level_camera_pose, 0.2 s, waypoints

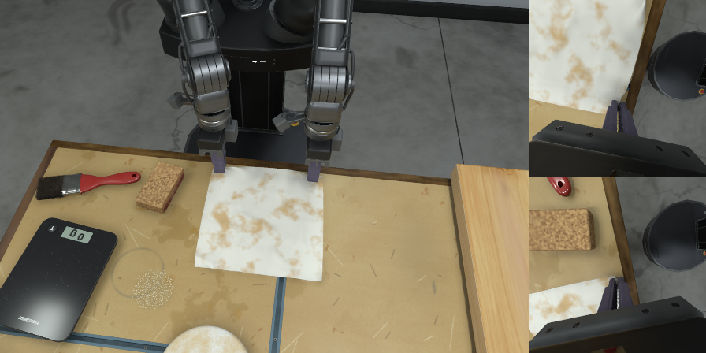R -103 781 555, 0 100 -5, 11 5 99, 6. L 107 781 531, -1 100 -5, 12 5 99, 6. Camera 1679, 0 83 56, 100 0 0
R474695389500600495511505599006 L527695383499600495512505599006

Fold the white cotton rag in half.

R474696388500600495511505599007 L527696382499600495512505599007
